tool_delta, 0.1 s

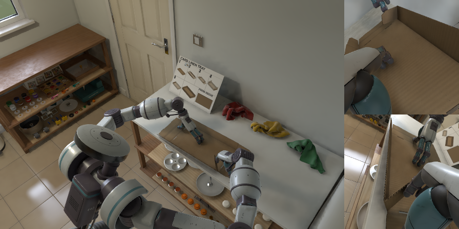R 223 1430 964, 0 100 0, -50 0 87, 80, tips 21 -14 152, 22 118 156, 8 54 93. L 31 1496 1279, 2 100 0, -69 2 72, 119, tips 21 45 130, 30 -159 130, 6 -160 131. Base. Camera 2293, -4 71 71, 100 6 0

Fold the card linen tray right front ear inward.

R503504504500500500499t500500500i501500500m500500500 L501502517496502500500t500493506i500500500m500512508 B500500500
